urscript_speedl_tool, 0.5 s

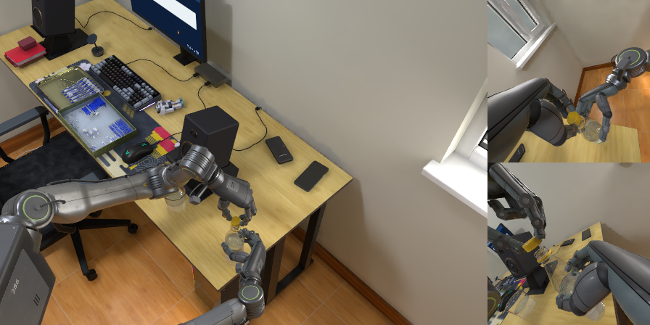R 6 1297 780, -61 34 72, 76 0 65, 51, tips 18 19 148, 25 87 149, 5 89 149, -15 89 145, -33 105 130. L 9 1173 779, 0 100 0, -99 0 15, 21, tips 17 -36 148, 29 -77 150, 7 -73 149, -12 -51 66, -26 -50 60. Camera 1415, 2 76 65, 100 -3 0

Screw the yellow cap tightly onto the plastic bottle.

speedl(in_tool([0.000, 0.000, 0.000, 0.00, 0.00, 0.00]), a=5) # right
rq_move(174) # right
set_thumb([0.000, 0.000, 0.000]) # right
set_index([0.000, 0.000, 0.000]) # right
set_middle([0.000, 0.000, 0.000]) # right
set_ring([0.000, 0.000, 0.000]) # right
set_little([0.000, 0.000, 0.000]) # right
speedl(in_tool([-0.001, -0.002, 0.024, 0.00, 0.00, 0.00]), a=5) # left
rq_move(241) # left
set_thumb([0.000, 0.000, 0.000]) # left
set_index([0.000, 0.000, 0.000]) # left
set_middle([0.000, 0.000, 0.000]) # left
set_ring([0.000, 0.000, 0.000]) # left
set_little([0.000, 0.000, 0.000]) # left
